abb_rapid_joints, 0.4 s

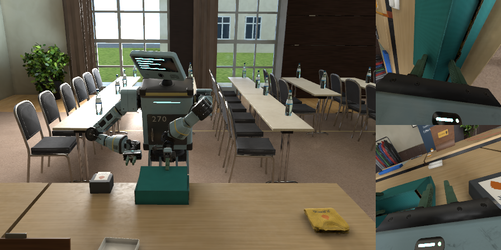R joints 15 53 -68 135 -64 -75 98, 340 -216 153, 99 -2 -13, -3 -100 -7, 28. L joints 111 -3 -133 120 39 -79 51, 382 12 127, 68 -1 -74, -74 1 -68, 52. Torso joints 498. Base. Camera 2158 99 941, -96 2 -29, 2 100 1
T_ROB_R: MoveAbsJ [14.9,53.0,-68.2,134.5,-63.7,-74.7,97.8], vmax, fine, tool0;
T_ROB_R: g_MoveTo 27.9;
T_ROB_L: MoveAbsJ [110.8,-3.0,-132.7,120.4,39.4,-79.2,51.5], vmax, fine, tool0;
T_ROB_L: g_MoveTo 52.4;
Set_torso [497.8];
Set_base [0.0,0.0,0.0];

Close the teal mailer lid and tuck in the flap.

T_ROB_L: MoveAbsJ [113.1,2.1,-128.3,118.2,51.9,-68.1,39.9], vmax, fine, tool0;
T_ROB_L: g_MoveTo 50.6;
Set_base [0.1,0.2,0.0];
